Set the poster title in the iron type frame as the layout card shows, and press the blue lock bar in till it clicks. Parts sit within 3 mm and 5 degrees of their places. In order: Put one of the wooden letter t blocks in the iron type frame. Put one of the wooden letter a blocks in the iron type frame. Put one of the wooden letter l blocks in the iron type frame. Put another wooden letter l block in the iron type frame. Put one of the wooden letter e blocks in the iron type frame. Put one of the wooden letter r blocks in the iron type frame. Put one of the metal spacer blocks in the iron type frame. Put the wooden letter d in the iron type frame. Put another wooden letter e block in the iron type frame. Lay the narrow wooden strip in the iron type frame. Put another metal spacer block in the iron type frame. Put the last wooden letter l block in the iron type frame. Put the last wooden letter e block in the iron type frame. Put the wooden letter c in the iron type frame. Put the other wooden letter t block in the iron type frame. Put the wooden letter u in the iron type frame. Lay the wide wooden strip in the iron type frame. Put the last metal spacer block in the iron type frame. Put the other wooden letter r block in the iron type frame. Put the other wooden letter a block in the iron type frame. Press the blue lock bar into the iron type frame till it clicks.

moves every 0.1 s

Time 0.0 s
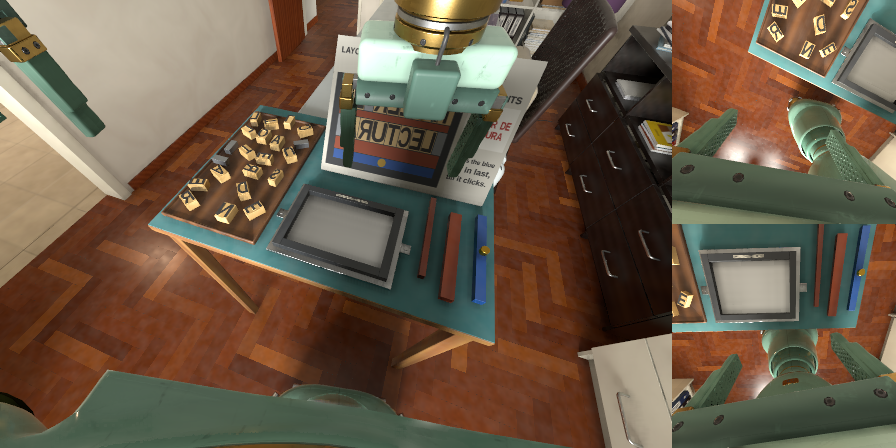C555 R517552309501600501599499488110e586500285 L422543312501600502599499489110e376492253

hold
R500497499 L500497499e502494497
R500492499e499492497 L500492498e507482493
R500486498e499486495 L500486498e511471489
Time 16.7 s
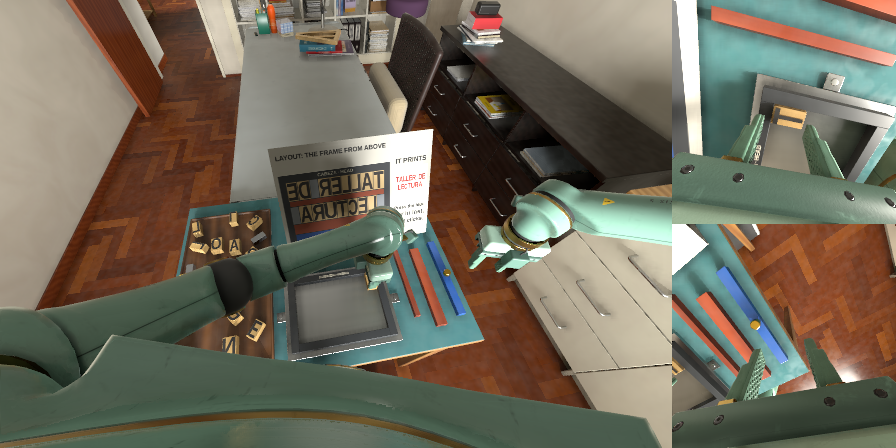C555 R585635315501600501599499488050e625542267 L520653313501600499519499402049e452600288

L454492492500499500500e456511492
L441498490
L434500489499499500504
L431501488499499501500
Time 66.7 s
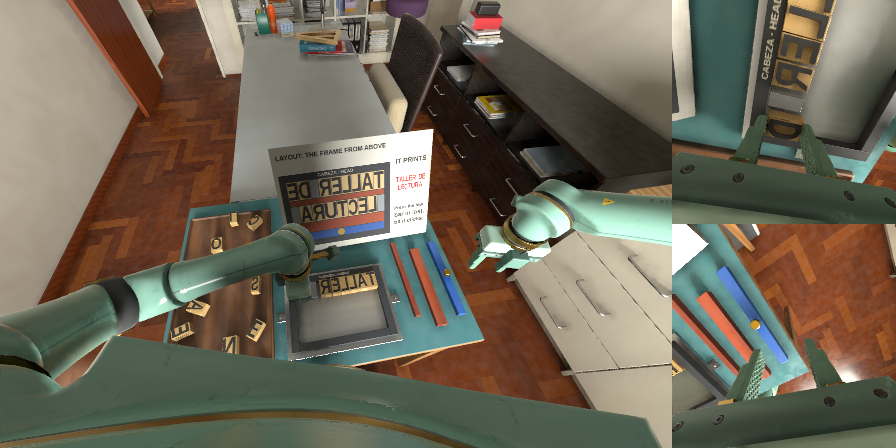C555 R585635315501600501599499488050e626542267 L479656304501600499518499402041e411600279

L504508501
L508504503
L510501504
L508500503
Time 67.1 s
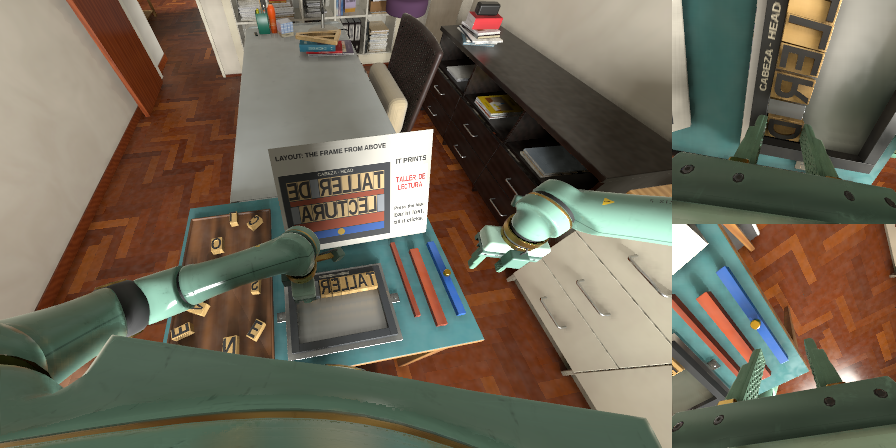C555 R585635315501600501599499488050e626542267 L482658305501600499519499402041e414602279

L505500501
hold
hold
L500499500500500500514
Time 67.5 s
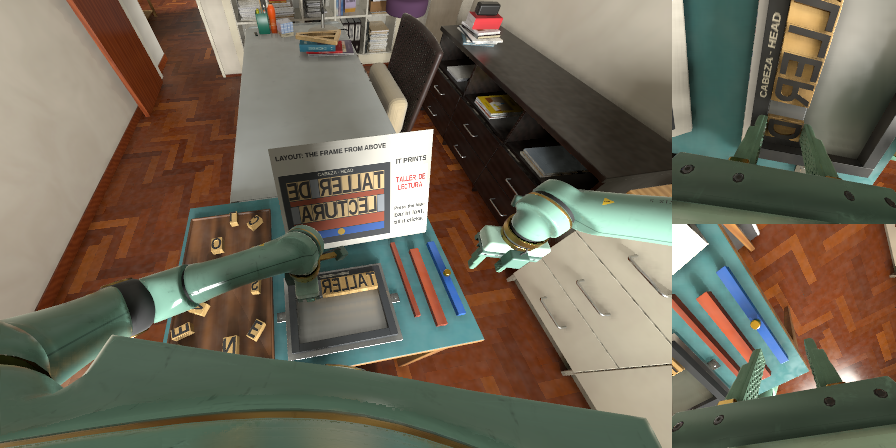C555 R585635315501600501599499488050e626542267 L483659305501600499519499402041e415602279

L500499500500500500508
hold
L500496500
L498491499500501500500
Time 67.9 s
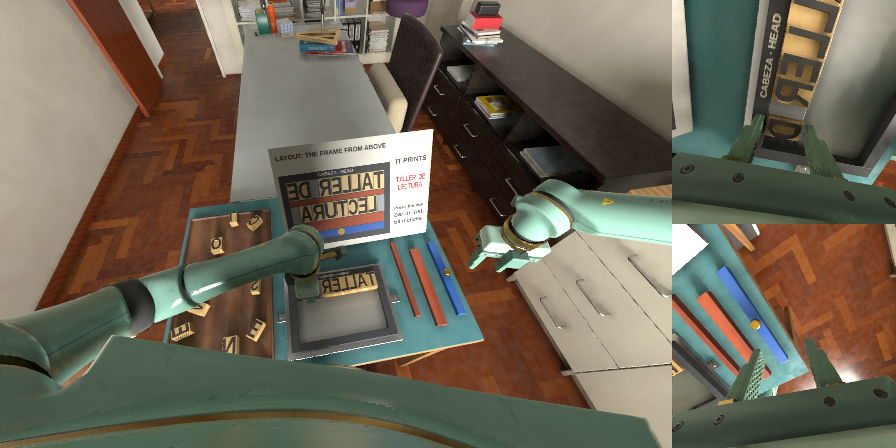C555 R585635315501600501599499488050e626542267 L483658305501600499519499402049e415602280

L493485498500503500500
L485482495500507500500
L469486490500515500500
L452492484500523500500
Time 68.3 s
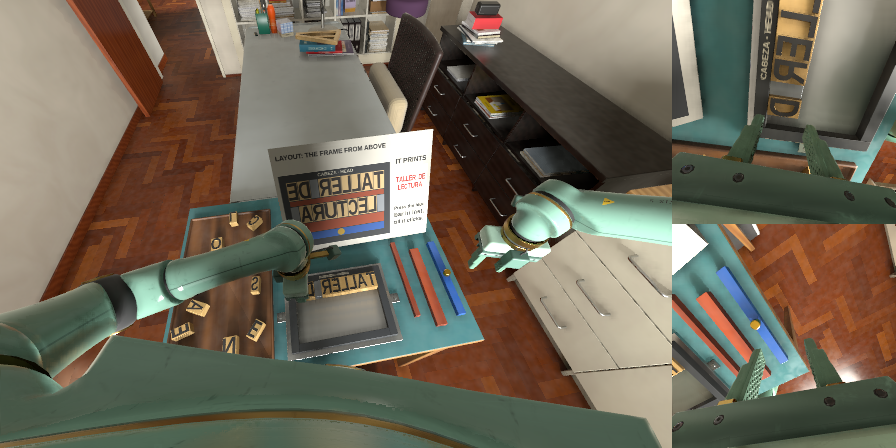C555 R585635315501600501599499488050e625542267 L476652303501600499507499400049e407598280

L438497479499530500500
L431499476499533500504
L428500476500534500500
L428500477500535501500
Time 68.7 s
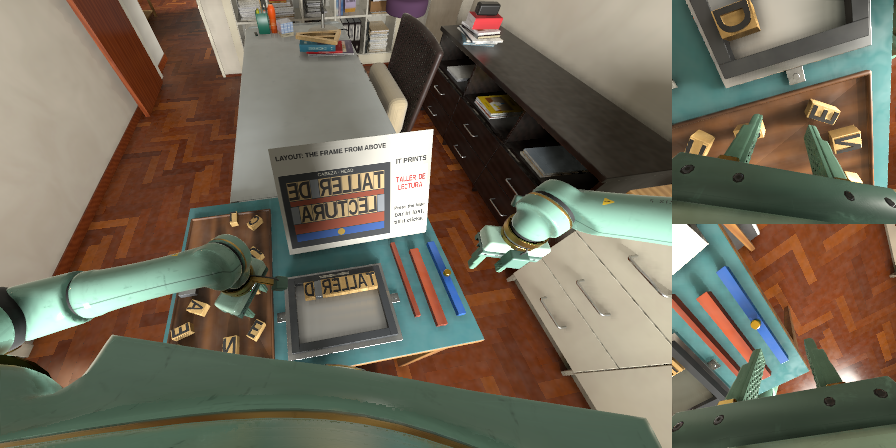C555 R585635315501600501599499488050e626542267 L448651294501600499463499407053e382584268

L428500477500535501500
L429500477499535500500
L434499479499532500500
L443499482500528500500
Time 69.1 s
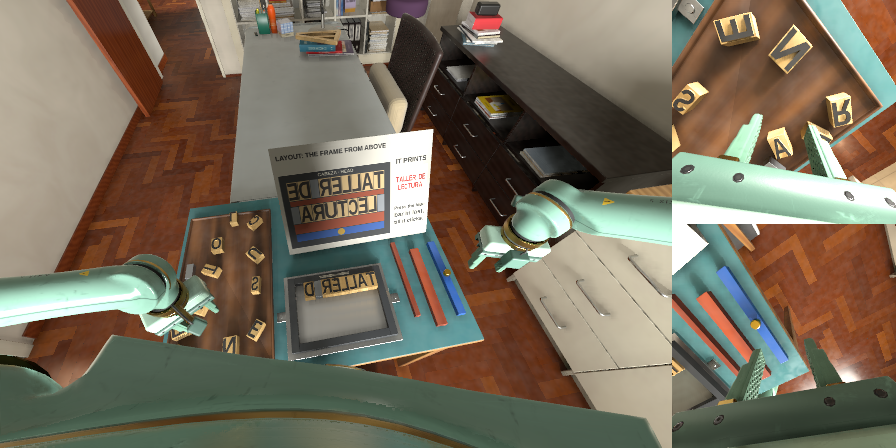C555 R585635315501600501599499488050e626542267 L418651285500600498423499436053e365556258

L461501487500519500500
L478503492500511500500
L490503497500505500500
hold
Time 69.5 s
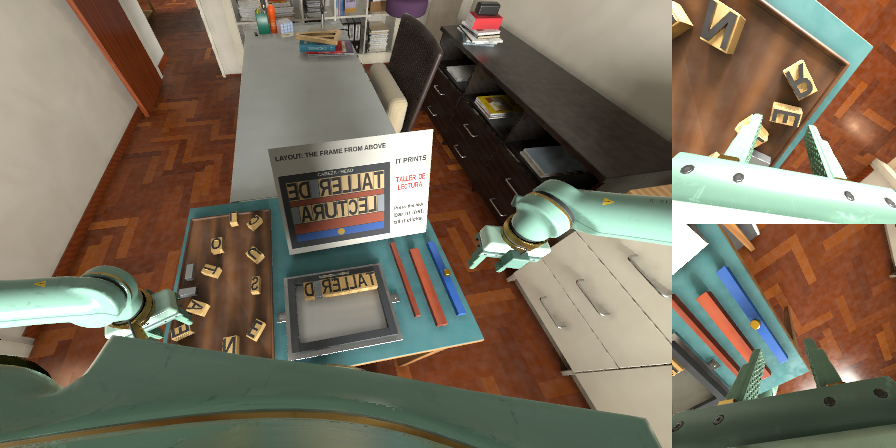C555 R585635315501600501599499488050e626542267 L406652281499600499412499452053e363546256

hold
hold
hold
L501502499
L501504498
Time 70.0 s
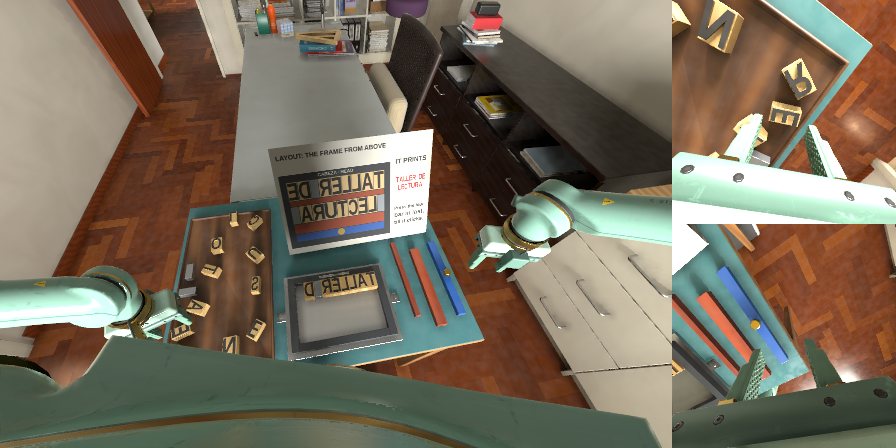C555 R585635315501600501599499488050e626542267 L406652281499600498412499452053e363546256

L500511498
L500516499
L500516499
L500512499
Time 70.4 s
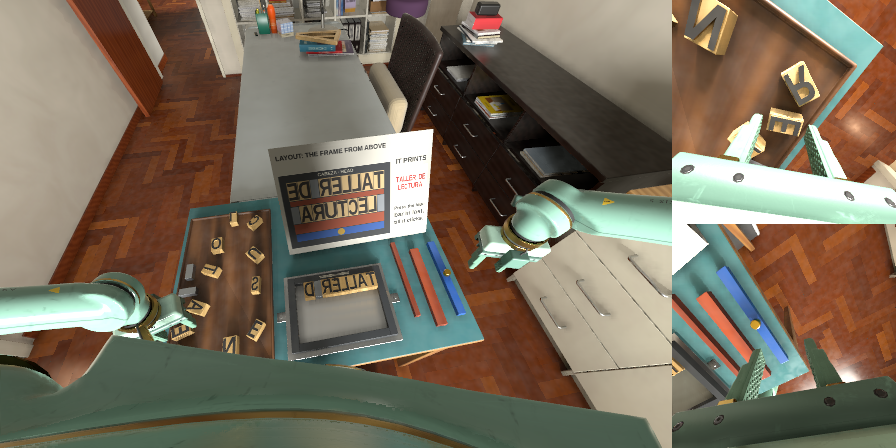C555 R585635315501600501599499488050e626542267 L406658281499600498412499452053e363551256

L500506499
L500502500500500500460
L500500500500500500460
L500499500500500500460
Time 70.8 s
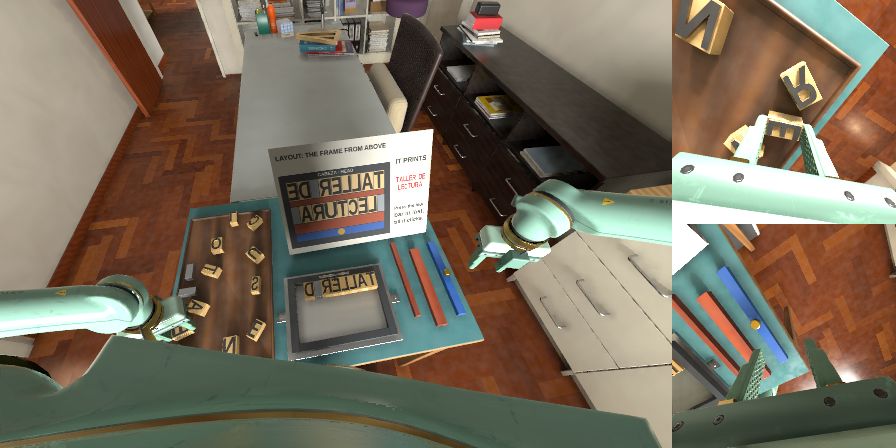C555 R585635315501600501599499488050e626542267 L406660281500600498412499453041e364553256

L500499500500500500490
L499499500500500500490
L500496500500500500490
L500490499
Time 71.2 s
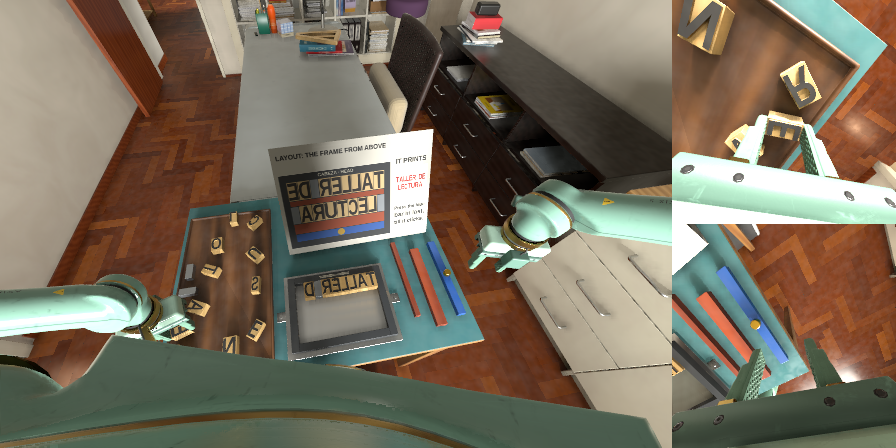C555 R585635315501600501599499488050e626542267 L406658281500600498412499453041e364552256

L501482499
L504476501500498500500
L514478505501492501500
L528484510502484501500
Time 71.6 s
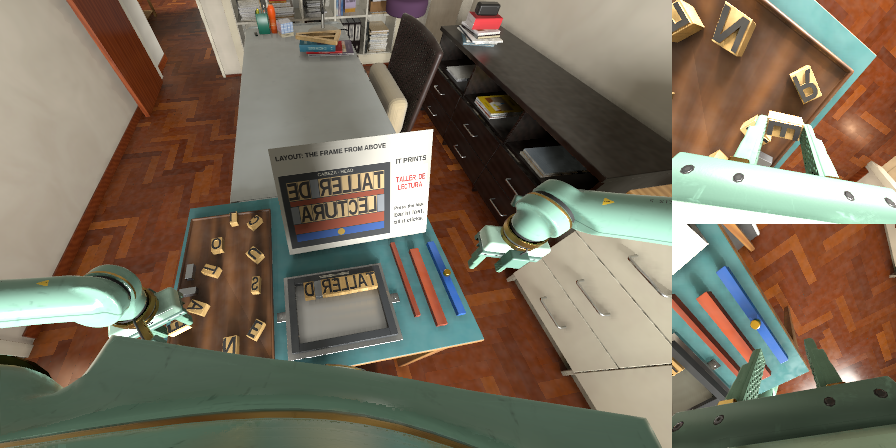C555 R585635315501600501599499488050e626542267 L410650282499600499416499446041e363547257

L547492516503475502500
L561497520503468503500
L569499524503464504500
L570500526503463505500
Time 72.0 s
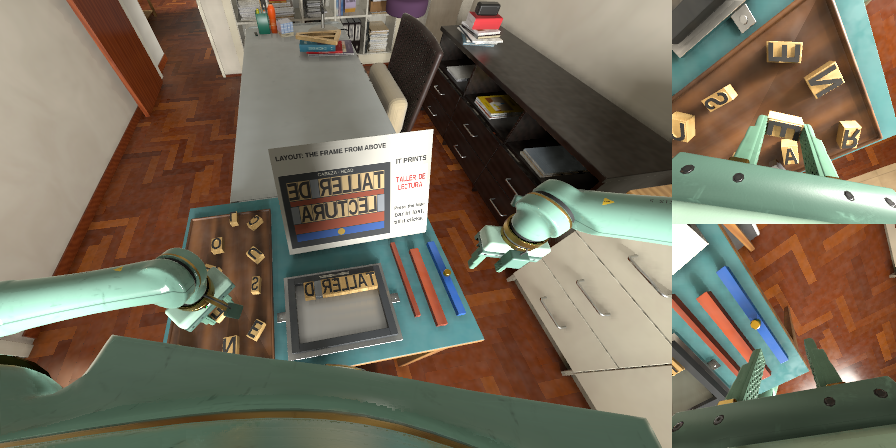C555 R585635315501600501599499488050e626542267 L436649290494600501449498414041e372572262

L570500526503463505500
L569499524502463505500
L566499522501464505500
L560500519501468505500
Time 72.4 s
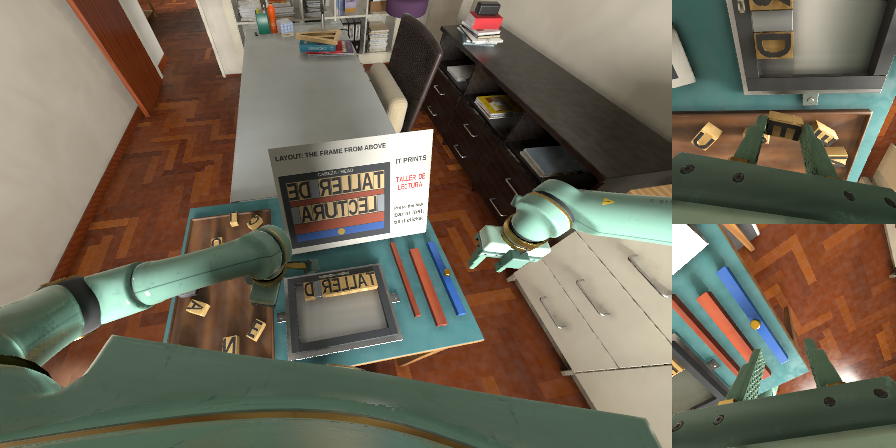C555 R585635315501600501599499488050e626542267 L465649300486599498499498400041e400595278

L545504514501476504500
L529507508501484502500
L513506503
L503504500
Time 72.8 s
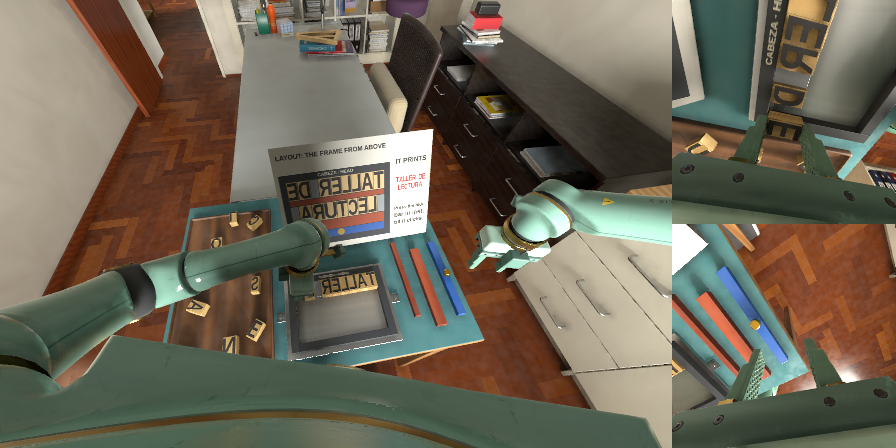C555 R585635315501600501599499488050e626542267 L476651304484599496518499402041e416599285

hold
L499501499500499500500
L500500500
hold
L500500500
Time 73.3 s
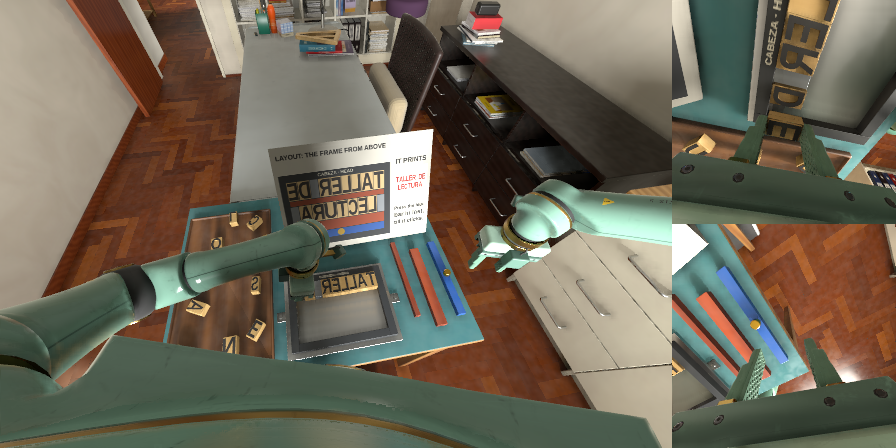C555 R585635315501600501599499488050e626542267 L476652304484599496519499402041e416599284

L500502499
L501504499
L501506499
L501507500
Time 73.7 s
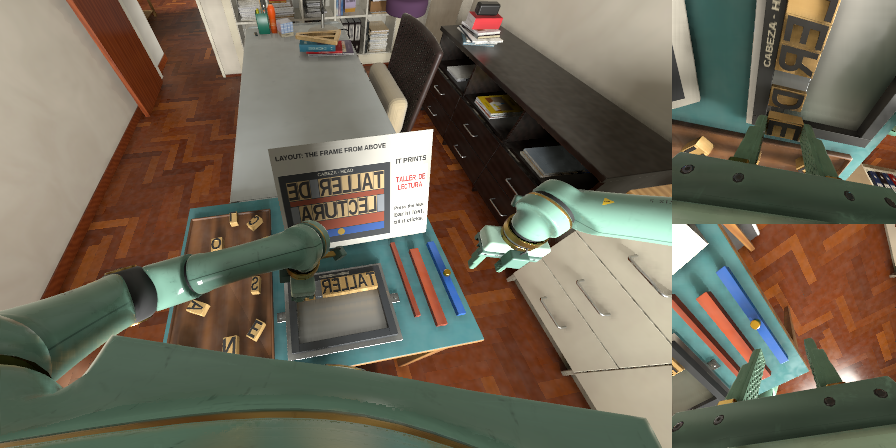C555 R585635315501600501599499488050e626542267 L476653303484599496519499402041e416600284

L502505500
L503502500
L503500500500500499500
L503500500500500497500
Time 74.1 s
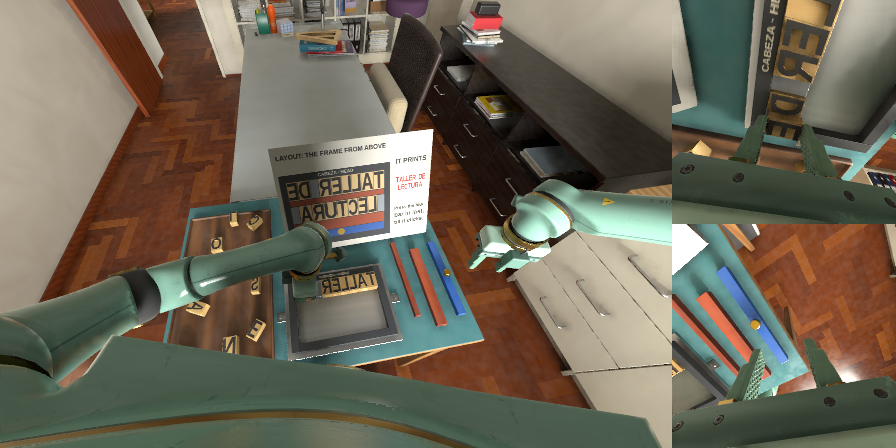C555 R585635315501600501599499488050e626542267 L477655304484599496519499402041e417600283

L501502500501500492500
L499504500502500488500
L498503500503500488500e482503483
L499502500502500492500
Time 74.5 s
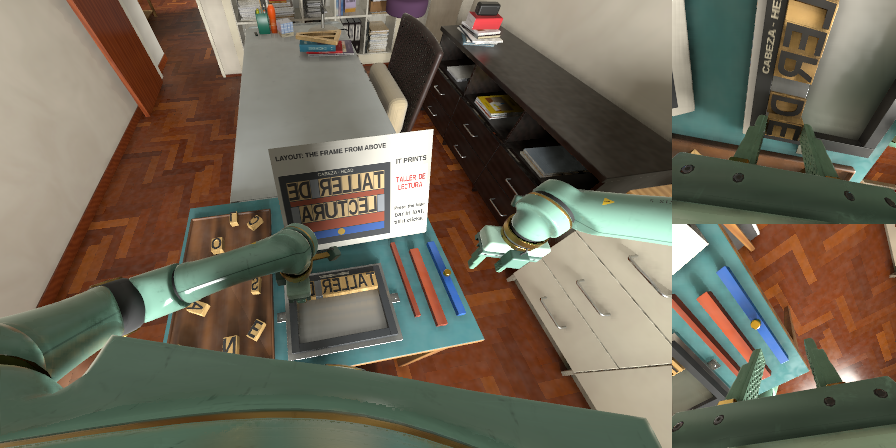C555 R585635315501600501599499488050e626542267 L477656304498600498519499402041e411601278

L499504501501500496500
L499506502
L499505502
L499503501
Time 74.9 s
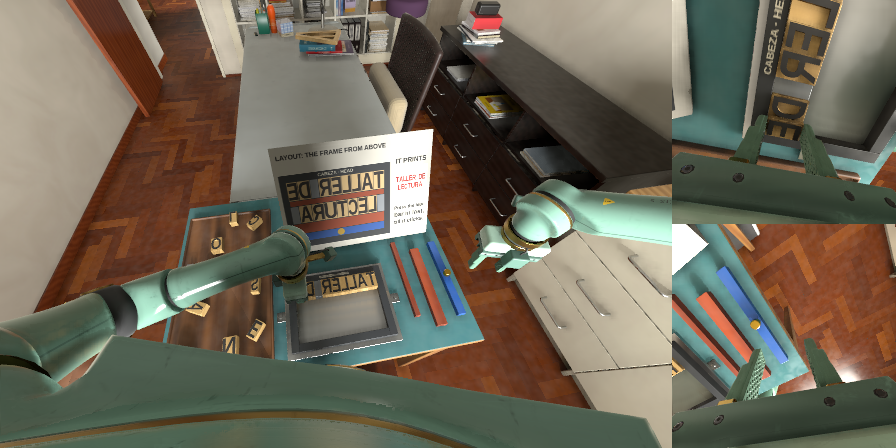C555 R585635315501600501599499488050e626542267 L477658304501600499519499402041e410601276

L499502500
hold
hold
hold
R495502498500499500475 L500499500500500500514
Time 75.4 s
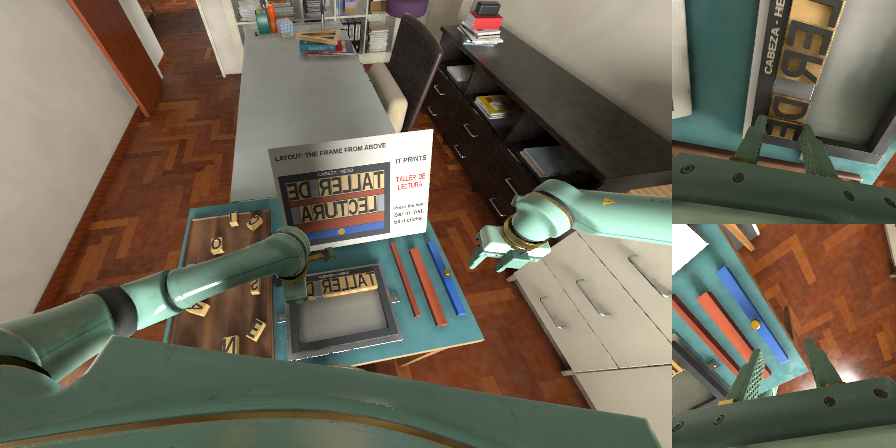C555 R585635315501600501599499488050e626542267 L477658304501600499519499402041e410601276

R488505497500497500500 L500499500500500500508
R471513492500493500500 L500496499
R455521488500489500500 L499491499
R441528484500486500500 L494485500
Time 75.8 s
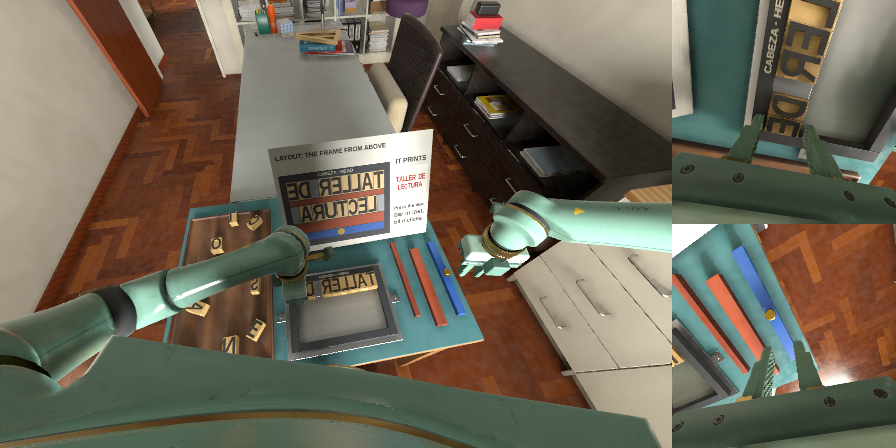C555 R574640312501600501600499497025e621545273 L476657304501600499519499402049e409601277

R435530483500485500500 L485482501
R442526484500487500500 L466486501
R456520487501489501500 L448492502
R475512492501494501500 L434497502
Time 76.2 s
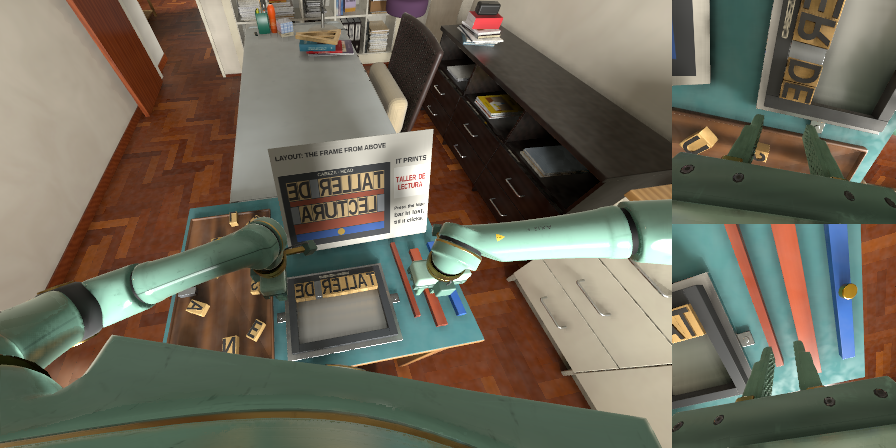C555 R550651305501600501599499516025e607555285 L464651305501600499519499402049e397595275

R490505497 L429499503e448466475
R498501500500499500500 L426500503e451461473
L427499503
L433496503
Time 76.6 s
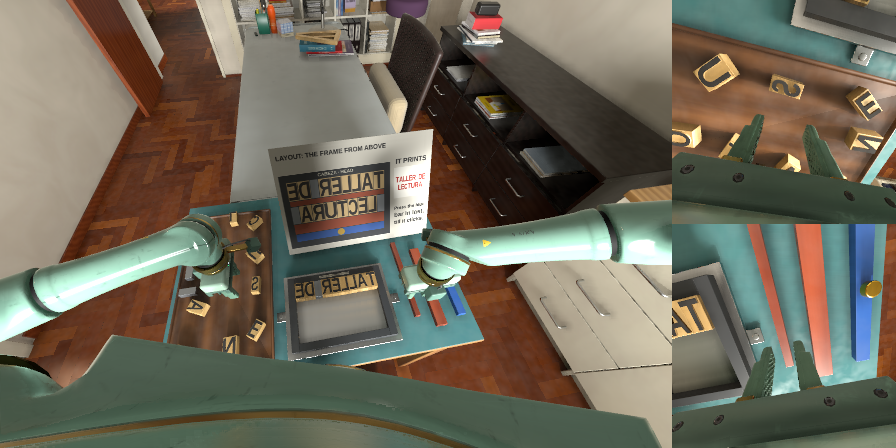C555 R548653305501600502598499519025e605556287 L434651306502600499519499402049e377579265

L444492503
L464489502
L482487501
L494490500
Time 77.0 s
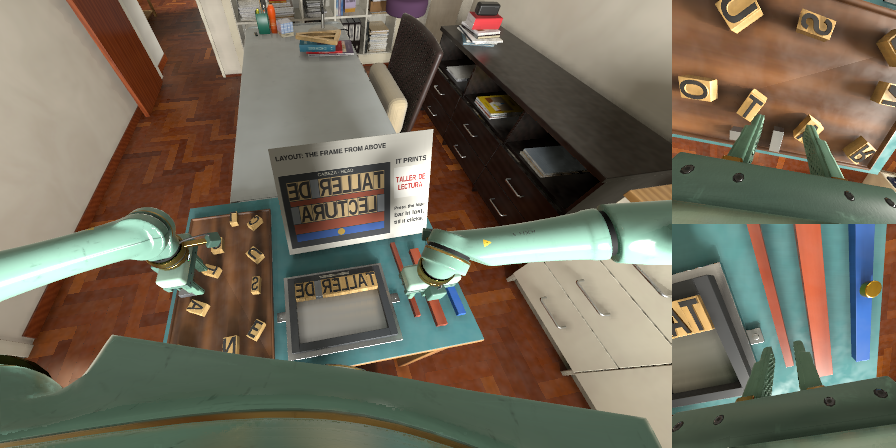C555 R548653305501600502598499519025e605556287 L417647307502600499519499402049e368565261

L498494500
hold
hold
hold
R500502500
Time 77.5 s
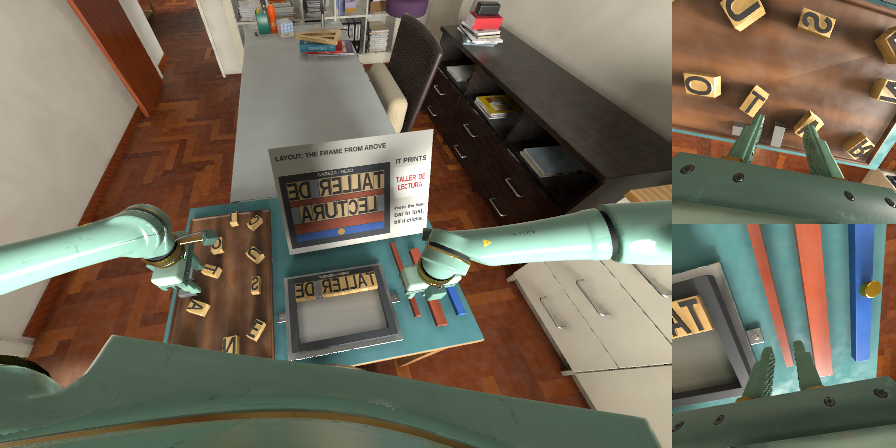C555 R548653305501600502598499519025e605556287 L416645307501600499519499402049e368564261

R499506501
R499514501
R499520500
R500520500
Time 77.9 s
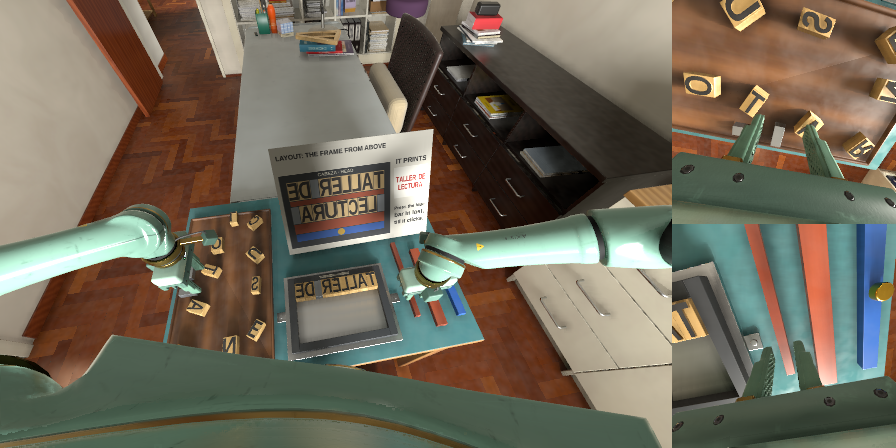C555 R547658305501600501598499519025e603560287 L416645307501600499519499402049e368564261

R500515500
R500508500
hold
hold
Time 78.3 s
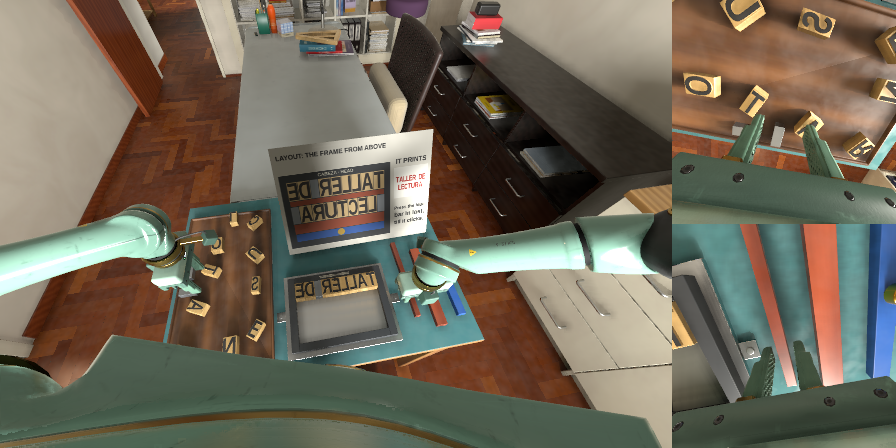C555 R547662305501600501598499519025e602563287 L416645307501600499519499402049e368564261

R500500499500500500475
hold
hold
hold
R500499500
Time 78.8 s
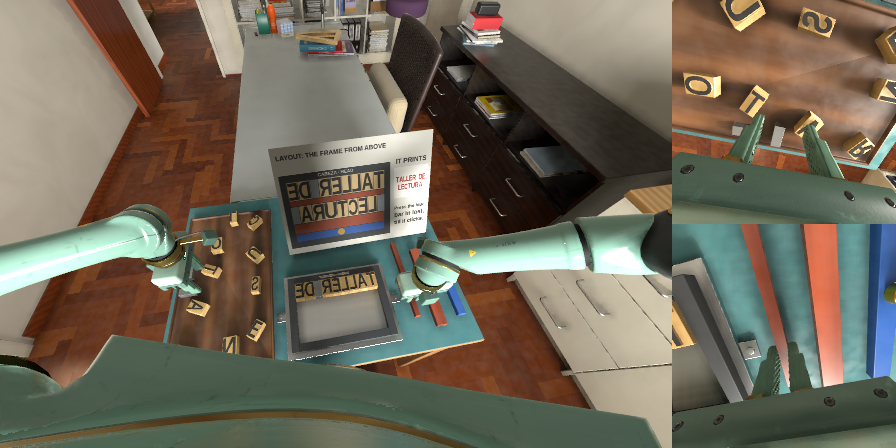C555 R547662305501600502598499519012e602563287 L416646307501600499519499402049e368564261

R500495500
R500490500
R500481499
R499475499500501500500
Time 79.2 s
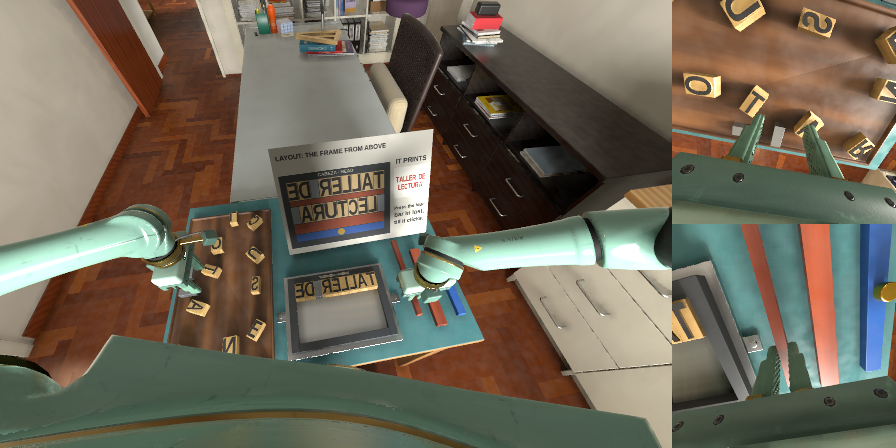C555 R547657305501600502598499518012e603560287 L416646307501600499519499402049e368564261

R493475499500506500500
R483480498500513500500
R465488497501525500500
R449495495501536500500
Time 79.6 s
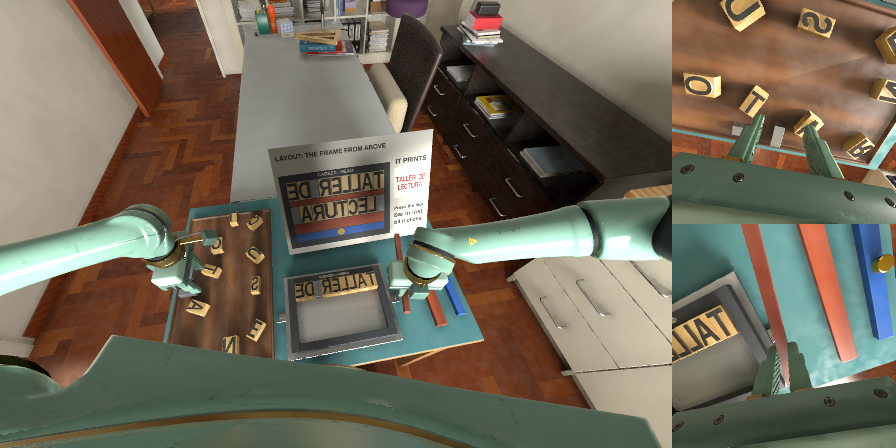C555 R537650304502600502600499492012e601558289 L416645307501600499519499402049e368564261

R439499494501544500500
R434500493502548500500
R432501493502550500500
R433501492502549499500e440525506
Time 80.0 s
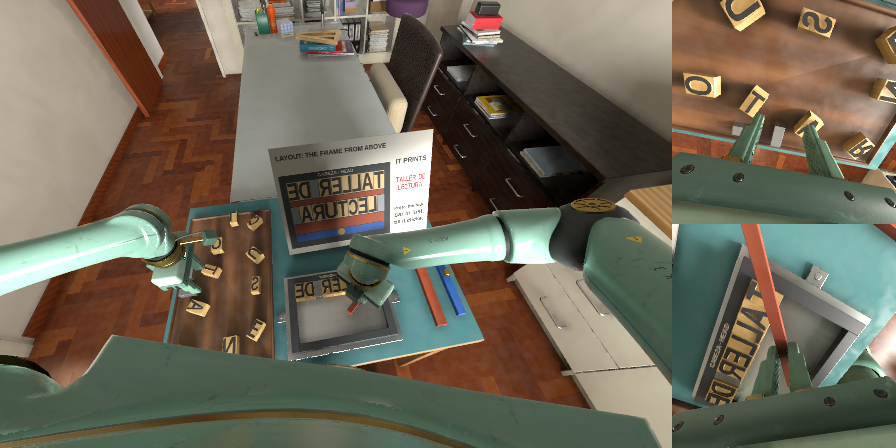C555 R511650301504600502571498430012e580570294 L416645307501600499519499402049e368564261

R435500493501548499500e438515505
R441500494502544499500e441507503
R455503495501533500500e454503500
R471506496501521500500e470501499
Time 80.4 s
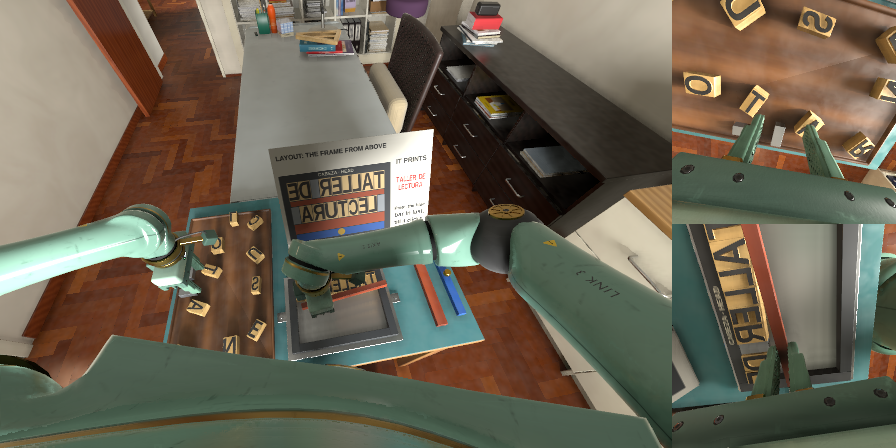C555 R491651298506600500527498404012e557574295 L417646307501600499519499402049e368564261

R487506498501511501500e485501499
R496505500e496502498
hold
R501501500500500500500
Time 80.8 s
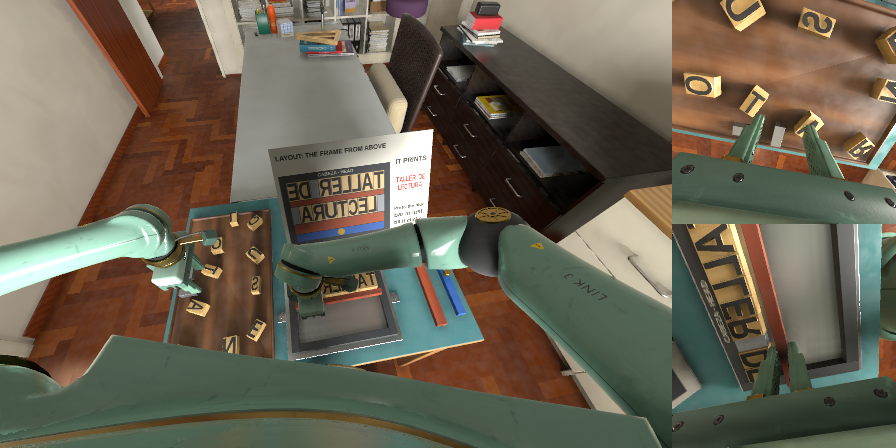C555 R488653298506600500517499402012e553575295 L416646307501600499519499402049e368564261

hold
hold
R501502500
R502504499
R502508499
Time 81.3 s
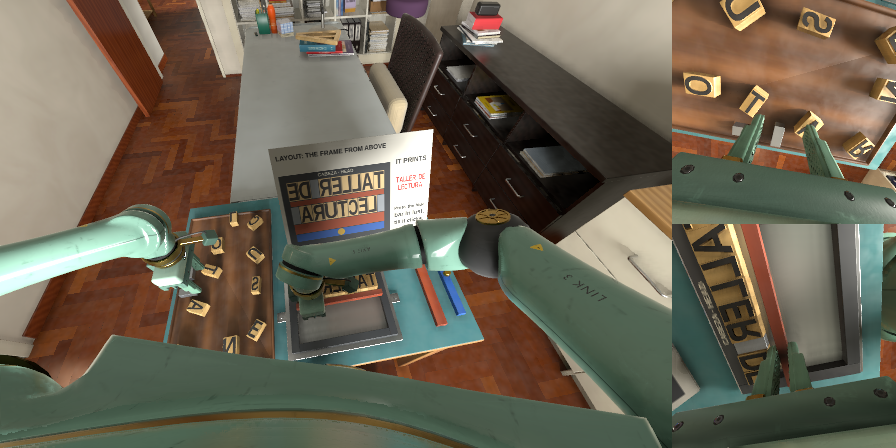C555 R488654298506600500517499402012e553576294 L416646307501600499519499402049e368564261

R501510499
R499507499
hold
R498500500
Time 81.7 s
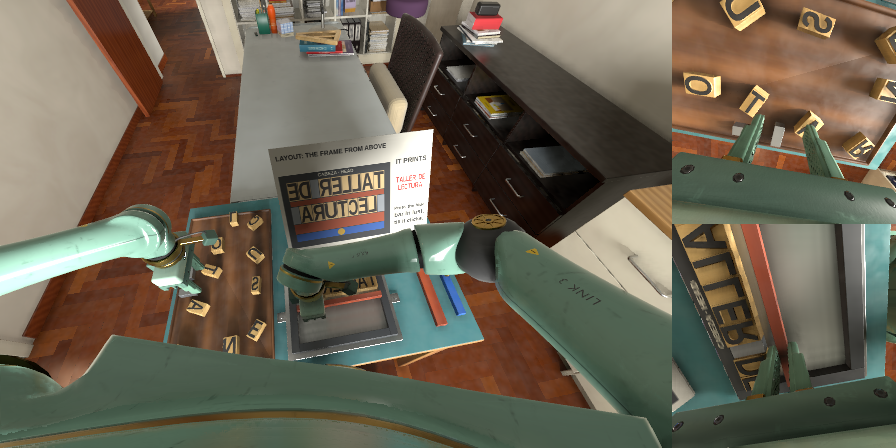C555 R488657298506600500517499402012e552577293 L416646307501600499519499402049e368564261

R498500500
R499502499500500502500
R500503499499500504500
hold
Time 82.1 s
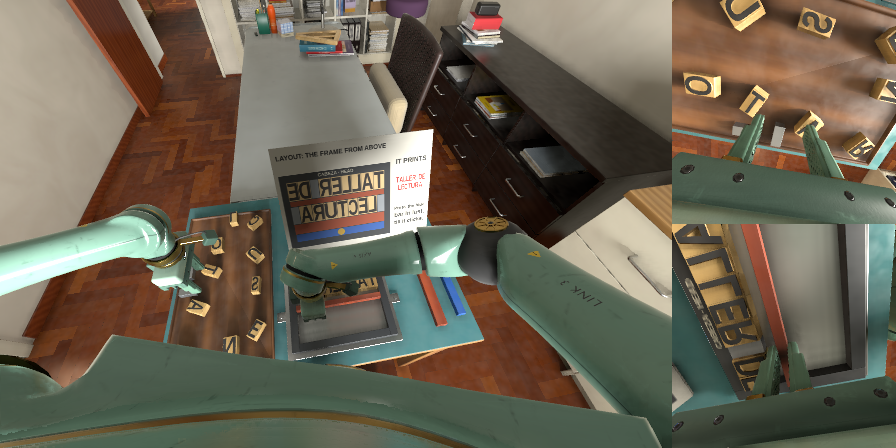C555 R488658297502600499517499402012e553578293 L416646307501600499519499402049e368564261

R500502500
R500504501
R501506502
R501505501
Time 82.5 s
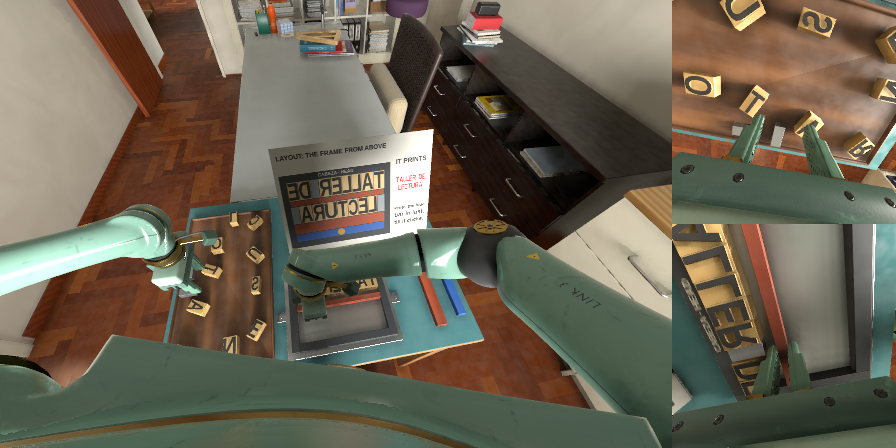C555 R488660298502600499517499402012e553579292 L416646307501600499519499402049e368564261

hold
hold
R500500500
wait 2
R500499500500500501514 L496502498500500500480
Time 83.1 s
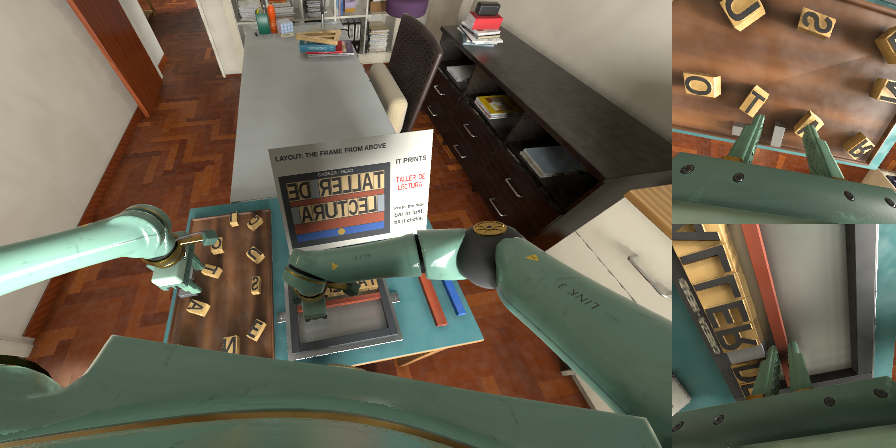C555 R488660298502600499517499402012e553580292 L416646307501600499519499402049e368564261

R500499500500500501507 L489506497
R500495500 L478510496
R501490502 L470514495
R504483501 L473512495
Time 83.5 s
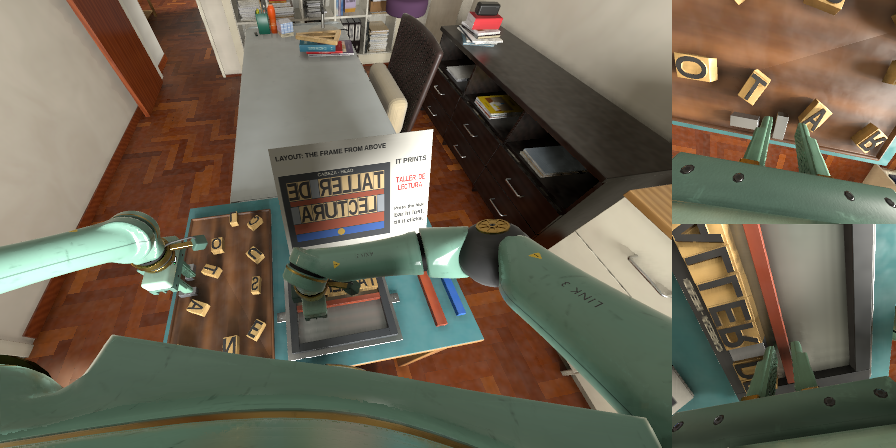C555 R488658298501600499517499402019e554579293 L408650306501600499519499402029e366560259

R511479501 L482508496
R529481504 L492504498
R547487506
R562494509
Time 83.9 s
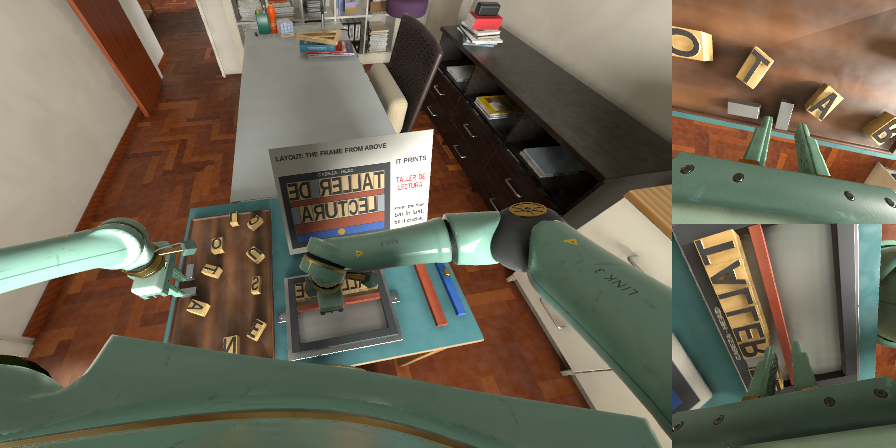C555 R499651300501600500517499402019e566573296 L404652305502600499519499402029e366558258

R570499510e564490491
R575500510e565489485
R576500510e563486480
R575500510e559483475 L500499500
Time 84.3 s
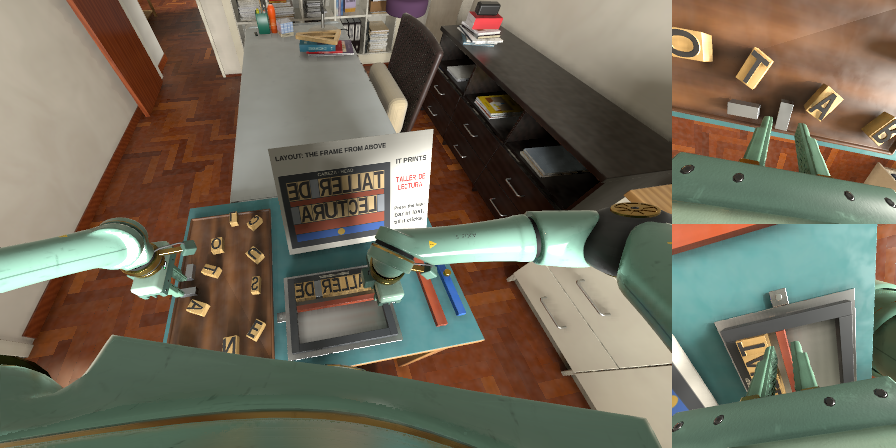C555 R529650304501600499517499402019e593567290 L404652305502600499519499402029e365558258

R575500509
R575500509500500499500
R574498510
R573493510
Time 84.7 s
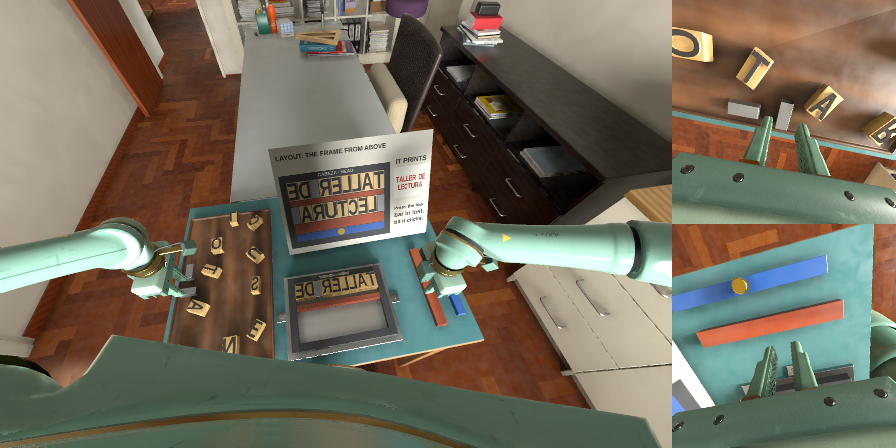C555 R560650309501600499518499402019e614560277 L403652305501600499519499402029e365558258

R570486510
R557477508
R542469506
R523469503
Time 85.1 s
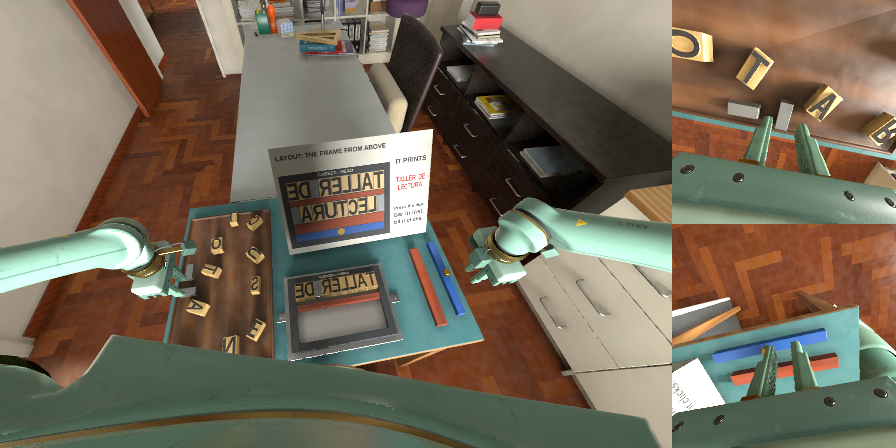C555 R584641312501600500518499402019e626551265 L403652305501600499519499402029e365558258

R509475501
R501486501
R500494501
hold
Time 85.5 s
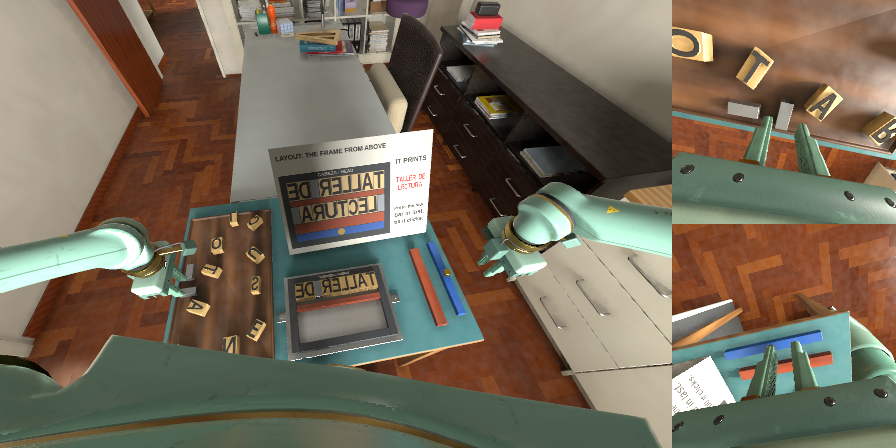C555 R587634313502600500518499402019e628547263 L404652305501600499519499402029e365558258

hold
hold
L500503499
L500507499
L500515499
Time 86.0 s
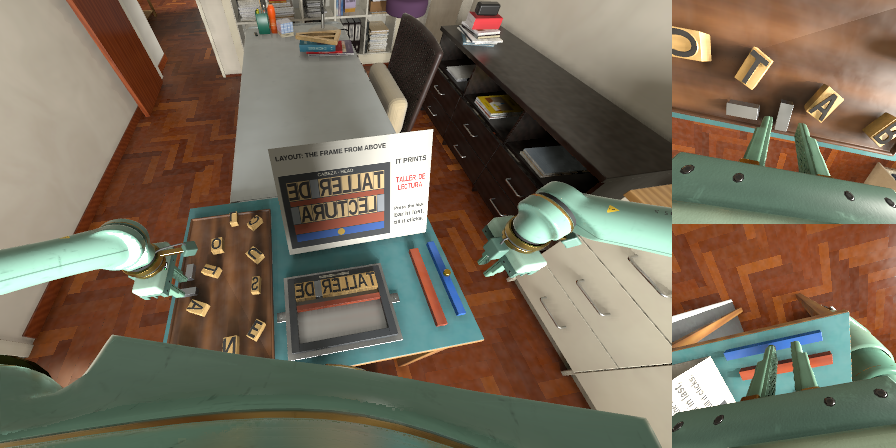C555 R587634313502600499517499402019e627547263 L403653305501600499519499402029e366559258

L500520499
L500519500
L501513500
L500507500
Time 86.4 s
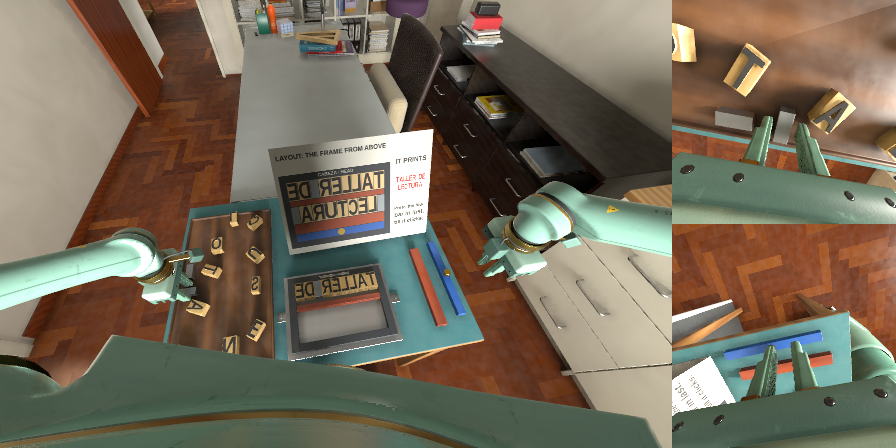C555 R587634313502600499517499402019e627547263 L404661305502600499519498402029e368565258

L500502499500500500471
L500500499
hold
hold
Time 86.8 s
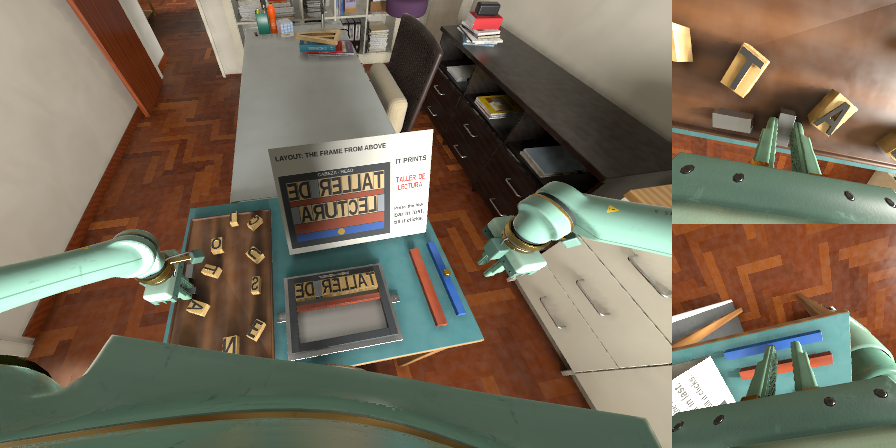C555 R587634313502600499517499402019e627547263 L404661305502600499519498402017e368565258

L500499500
L500495500
L500490500
L501482500500501500500
